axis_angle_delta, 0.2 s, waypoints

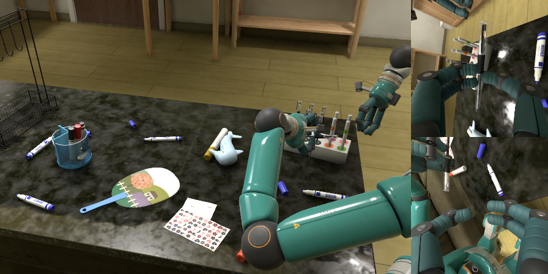R 450 -18 644, -6 70 -71, 7 -71 -70, 21, tips 0 -19 129, 12 19 130, -12 19 130. L 523 84 628, 4 -84 -54, -45 47 -76, 3, tips 0 11 129, 12 -9 130, -12 -9 130. Base. Camera -35 905 1277, 65 -51 -57, -62 -79 0

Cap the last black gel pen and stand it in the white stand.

right position: 0.1 -0.1 0.0; rotation: -0.11 0.69 0.71 0.1; gripper: 2.1; thumb: 0.0 0.0 0.0; index: 0.0 -0.1 0.0; middle: 0.0 0.0 0.0
left position: 2.9 1.4 0.2; rotation: -0.48 0.80 0.36 19.5; gripper: 0.0; thumb: 0.0 -1.4 -0.9; index: 0.0 1.1 -0.7; middle: 0.0 1.1 -0.7
base: 0.0 0.0 0.0
